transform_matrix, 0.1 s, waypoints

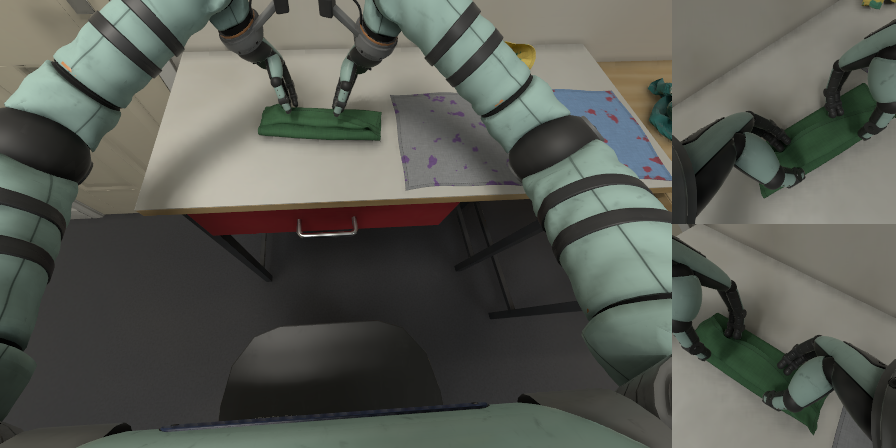R 583 -35 907, -44 38 -82, 86 -8 -50, 35, tips 13 16 104, 18 63 105, 4 63 105. L 593 56 908, -50 -30 -81, -86 7 50, 35, tips 12 -15 104, 18 -63 105, 3 -63 105. Base. Head -3 52. Camera 191 -4 1243, 41 -4 -91, -6 -100 1
right matrix: 0.254 0.863 -0.436 0.583 0.921 -0.079 0.380 -0.035 0.294 -0.498 -0.816 0.907; gripper: 0.035; thumb: 0.013 0.016 0.104; index: 0.018 0.063 0.105; middle: 0.004 0.063 0.105
left matrix: 0.093 -0.862 -0.498 0.593 -0.950 0.073 -0.304 0.056 0.299 0.501 -0.812 0.908; gripper: 0.035; thumb: 0.012 -0.015 0.104; index: 0.018 -0.063 0.105; middle: 0.003 -0.063 0.105
base: 0.000 0.000 0.000
head: -0.058 0.902

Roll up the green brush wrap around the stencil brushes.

right matrix: 0.254 0.863 -0.436 0.580 0.921 -0.079 0.381 -0.035 0.294 -0.499 -0.815 0.907; gripper: 0.034; thumb: 0.013 0.016 0.105; middle: 0.004 0.064 0.105
left matrix: 0.093 -0.862 -0.498 0.589 -0.950 0.074 -0.304 0.056 0.299 0.501 -0.812 0.908; index: 0.018 -0.064 0.105
